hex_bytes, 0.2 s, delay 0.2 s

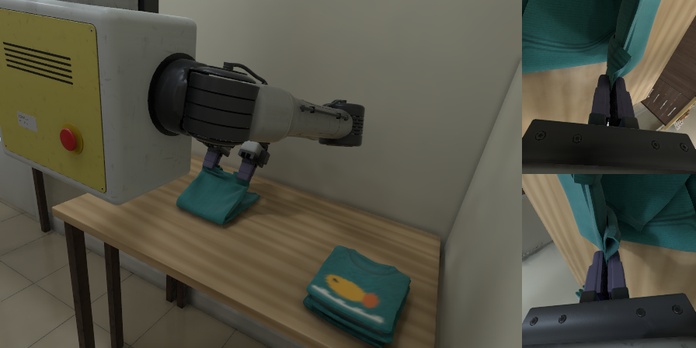R 2 430 958, -26 82 -50, 38 57 73, 4. L -112 431 1021, -26 82 -50, -38 -57 -73, 5. Base. Camera 533, 5 40 92, 99 -12 0

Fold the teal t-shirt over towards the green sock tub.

7FA8BD818800800800FFF80A74081E81C7F67FAEE9800800800
